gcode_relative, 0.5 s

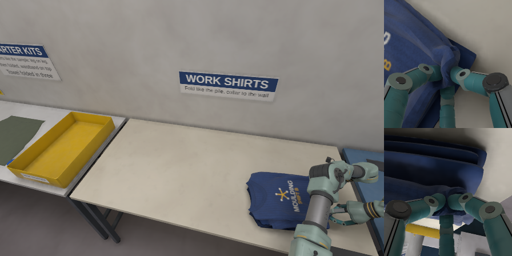R 410 -20 109, 10 60 -80, -94 32 12, 6, tips 0 -12 146, 7 4 146, -12 4 146. L 595 7 107, 26 51 -82, 92 -38 6, 5, tips 0 9 146, 11 -7 146, -8 -6 145. Base. Camera -144 458 1045, 72 22 -66, 25 -97 -4

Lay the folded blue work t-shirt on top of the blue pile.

T1 G91 G1 X1.8 Y-7.8 Z-18.0 A1.7 B0.7 C0.0 S10.1
T2 G91 G1 X2.8 Y-7.7 Z-17.9 A0.6 B-1.1 C-0.4 S8.8
